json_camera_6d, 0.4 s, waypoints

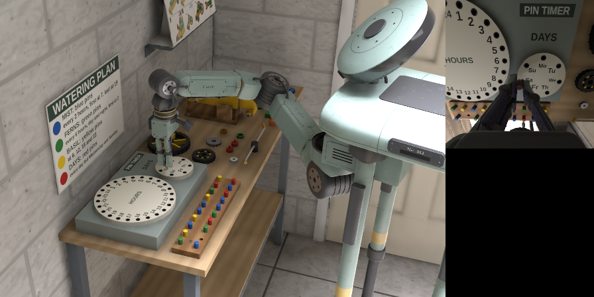R -168 32 1764, -2 87 50, 31 -47 83, 10. Base. Camera 1045, 2 -86 -51
{"arm": {"position": [-0.168, 0.032, 1.764], "rotation": [-0.950, -0.169, 0.264, 0.313, -0.468, 0.826], "gripper": 0.010}, "base": [0.000, 0.000, 0.000]}

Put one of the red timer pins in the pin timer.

{"arm": {"position": [-0.196, 0.005, 1.821], "rotation": [-0.950, -0.174, 0.260, 0.313, -0.473, 0.824], "gripper": 0.000}, "base": [0.000, 0.000, 0.000]}
